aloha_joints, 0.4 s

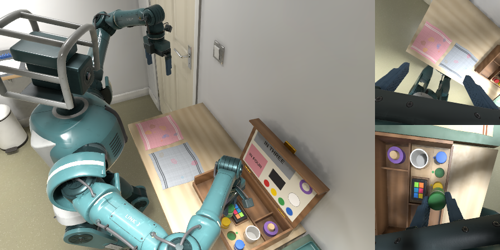R joints 101 55 -107 106 -93 84 -68, 460 -281 159, 7 -12 -99, -87 -49 0, 30. L joints 146 59 -110 111 -54 106 -98, 342 269 412, 1 0 -100, 50 -87 1, 110. Torso joints 406. Base. Camera 212 -627 944, 20 69 -70, 96 -27 0
[2.542, 1.029, -1.919, 1.939, -0.941, 1.857, -1.704, 1.00, 1.762, 0.956, -1.865, 1.855, -1.631, 1.461, -1.185, 0.28, 0.406, 0.000, 0.000, 0.000]

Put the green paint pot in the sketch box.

[2.543, 1.027, -1.918, 1.936, -0.939, 1.860, -1.704, 1.00, 1.649, 0.984, -1.961, 1.760, -1.732, 1.285, -1.266, 0.17, 0.405, 0.000, 0.000, 0.000]
